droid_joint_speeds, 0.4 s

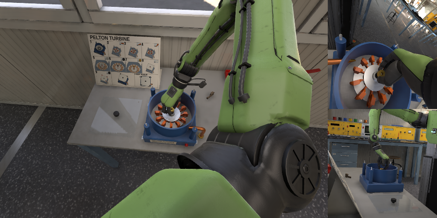R joints -59 132 108 26 44, 372 -293 136, 4 -10 -99, -10 99 -10, 17, tips 15 30 124, 24 61 126, 6 63 126, -10 40 61. Torso joints 705. Base. Head -37 57. Camera 106 -42 706, 43 -33 -84, -61 -80 0

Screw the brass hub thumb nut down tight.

[0.10, -0.24, 0.14, -0.28, 0.31, 0.98, 0.000, 0.000, 0.000, 0.000, 0.000, 0.000, -0.002, -0.003, -0.002, 0.000, 0.003, -0.009, 0.000, 0.000, 0.000, 0.000, 0.00, 0.00]
